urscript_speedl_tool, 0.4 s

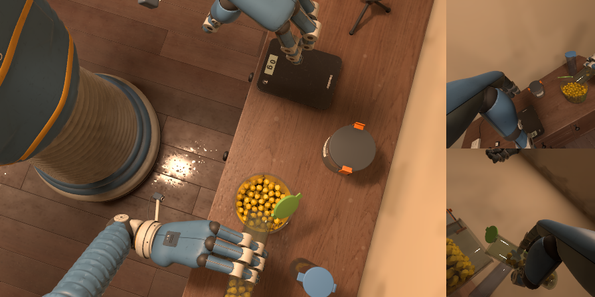R 49 979 -101, 86 34 -38, 42 -89 17, 54, tips 27 32 198, 37 112 200, 7 112 199, -22 114 193. L 51 761 342, 0 100 0, -95 0 31, 154, tips 26 17 196, 37 -167 198, 7 -168 200, -22 -169 194. Camera 1159, -1 99 16, 100 1 0

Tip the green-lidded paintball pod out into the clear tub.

speedl(in_tool([0.002, 0.007, -0.002, 0.01, -0.01, -0.04]), a=5) # right
rq_move(190) # right
set_thumb([0.000, 0.000, 0.000]) # right
set_index([0.000, 0.000, 0.000]) # right
set_middle([0.000, 0.000, 0.000]) # right
set_ring([0.000, 0.000, 0.000]) # right
speedl(in_tool([0.000, 0.000, 0.000, 0.00, 0.00, 0.00]), a=5) # left
rq_move(0) # left
set_thumb([0.000, 0.000, 0.000]) # left
set_index([0.000, 0.000, 0.000]) # left
set_middle([0.000, 0.000, 0.000]) # left
set_ring([0.000, 0.000, 0.000]) # left
